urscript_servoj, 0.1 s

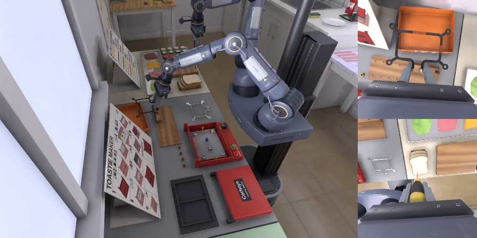R joints -31 -10 -36 105 -26 82 -1, 320 -354 1110, 0 0 -100, 0 -100 0, 29. L joints -53 68 -40 66 7 45 35, 606 -81 945, 39 4 -92, 10 -100 0, 31. Torso joints 524. Base. Camera 662 840 1691, -14 -71 -69, -98 20 -1
servoj([-0.5363, -0.1794, -0.6276, 1.8390, -0.4600, 1.4286, -0.0215]) # right
rq_move(187) # right
servoj([-0.9177, 1.1878, -0.6911, 1.1452, 0.1204, 0.7930, 0.6022]) # left
rq_move(184) # left
set_torso([0.524])
set_base([0.000, 0.000, 0.0000])

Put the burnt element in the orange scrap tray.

servoj([-0.5364, -0.1793, -0.6275, 1.8384, -0.4595, 1.4297, -0.0217]) # right
rq_move(254) # right
servoj([-0.8476, 1.2678, -0.6883, 0.9812, 0.1210, 0.8347, 0.6103]) # left
rq_move(254) # left
set_base([0.000, 0.000, -0.0004])
